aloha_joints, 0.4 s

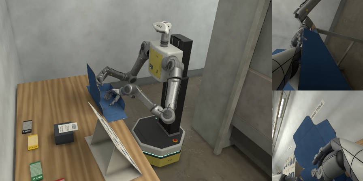R joints 11 18 -5 114 92 -46 10, 584 -73 91, -4 99 -14, 89 10 45, 10, tips 17 38 134, 25 64 136, 6 64 136, -11 67 131. L joints 25 43 -42 133 32 -57 -26, 563 94 19, 64 -4 -77, -6 99 -10, 60, tips 12 -13 134, 25 -89 136, 7 -89 135, -11 -90 132. Torso joints 603. Base. Camera 1030 1543 1009, -38 -78 -50, -91 41 5
[0.429, 0.742, -0.735, 2.314, 0.551, -0.997, -0.457, 0.57, 0.012, -0.013, 0.134, 0.025, -0.089, 0.136, 0.007, -0.089, 0.135, -0.011, -0.090, 0.132, 0.196, 0.310, -0.081, 1.994, 1.599, -0.797, 0.173, 0.09, 0.017, 0.038, 0.134, 0.025, 0.064, 0.136, 0.006, 0.064, 0.136, -0.011, 0.067, 0.131, 0.603, 0.000, 0.000, 0.000]

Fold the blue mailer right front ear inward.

[0.425, 0.741, -0.742, 2.297, 0.556, -0.989, -0.467, 0.43, 0.013, -0.018, 0.134, 0.027, -0.084, 0.136, 0.006, -0.089, 0.136, -0.011, -0.089, 0.132, 0.204, 0.299, -0.059, 1.960, 1.668, -0.819, 0.058, 0.00, 0.019, 0.065, 0.125, 0.023, 0.047, 0.130, 0.006, 0.055, 0.132, -0.011, 0.061, 0.131, 0.602, 0.000, 0.000, 0.000]
